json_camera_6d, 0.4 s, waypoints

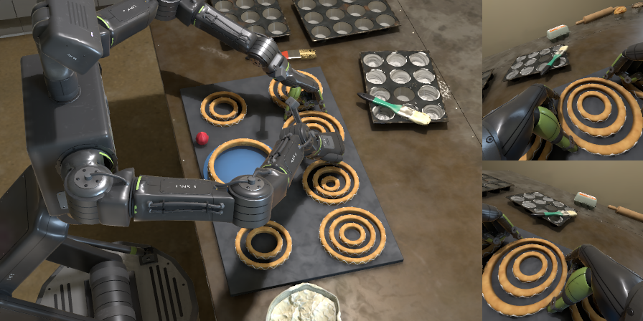R 213 -22 1911, -8 32 95, 97 -18 14, 66, tips 12 -9 124, 14 99 126, 6 44 75, -10 40 66, -22 39 59. L 179 -128 1998, 9 86 50, -97 19 -15, 66, tips 12 9 124, 14 -101 125, 6 -43 74, -10 -40 66, -21 -39 59. Base. Camera 2288, 0 -63 -77
{"right": {"position": [0.213, -0.022, 1.911], "rotation": [-0.218, -0.931, 0.294, 0.973, -0.184, 0.141], "gripper": 0.066, "thumb": [0.012, -0.009, 0.124], "index": [0.014, 0.099, 0.126], "middle": [0.006, 0.044, 0.075], "ring": [-0.010, 0.040, 0.066], "little": [-0.022, 0.039, 0.059]}, "left": {"position": [0.179, -0.128, 1.998], "rotation": [0.222, 0.467, -0.856, -0.971, 0.190, -0.149], "gripper": 0.066, "thumb": [0.012, 0.009, 0.124], "index": [0.014, -0.101, 0.125], "middle": [0.006, -0.043, 0.074], "ring": [-0.010, -0.040, 0.066], "little": [-0.021, -0.039, 0.059]}, "base": [0.000, 0.000, 0.000]}

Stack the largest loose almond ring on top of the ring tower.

{"right": {"position": [0.212, -0.031, 1.906], "rotation": [-0.199, -0.978, 0.060, 0.972, -0.189, 0.140], "gripper": 0.065, "thumb": [0.017, -0.006, 0.124], "index": [0.016, 0.106, 0.123], "middle": [0.006, 0.044, 0.074], "ring": [-0.010, 0.041, 0.065], "little": [-0.022, 0.039, 0.059]}, "left": {"position": [0.180, -0.131, 1.990], "rotation": [0.187, 0.253, -0.949, -0.971, 0.191, -0.141], "gripper": 0.065, "thumb": [0.016, 0.008, 0.124], "index": [0.015, -0.101, 0.126], "middle": [0.006, -0.044, 0.074], "ring": [-0.010, -0.041, 0.065], "little": [-0.022, -0.039, 0.059]}, "base": [0.000, 0.000, 0.000]}
